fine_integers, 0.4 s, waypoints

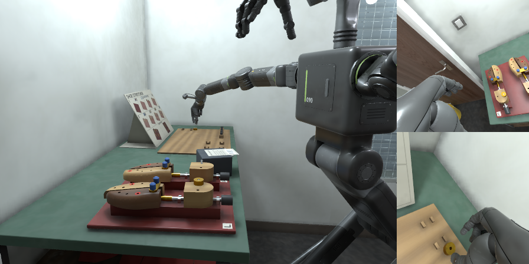R 350 -857 63, 0 0 -100, 14 -99 0, 23, tips 15 20 124, 15 73 126, 6 43 75, -10 40 66, -22 39 60. L 357 223 446, 0 0 -100, -100 -10 0, 96, tips 15 12 123, 21 -106 124, 4 -106 125, -13 -107 122, -28 -104 102. Base. Camera 589 769 361, -15 -96 -22, -99 16 0
34969,-85720,6303,-31302,-2227,60,2279,1503,2034,12439,1546,7283,12558,597,4342,7453,-992,4006,6586,-2158,3933,6000,35708,22259,44559,23277,-21065,2,9600,1507,1198,12309,2110,-10567,12423,397,-10621,12530,-1254,-10690,12154,-2813,-10438,10221,0,0,0

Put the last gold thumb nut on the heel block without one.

34866,-85487,2241,-31302,-2237,65,2219,1477,1976,12435,1552,7231,12526,593,4334,7453,-1079,4014,6614,-2138,3934,6013,35694,22268,44561,23274,-21067,9,9600,1503,1197,12309,2111,-10563,12425,396,-10616,12531,-1256,-10692,12153,-2814,-10435,10223,-1,-3,-1
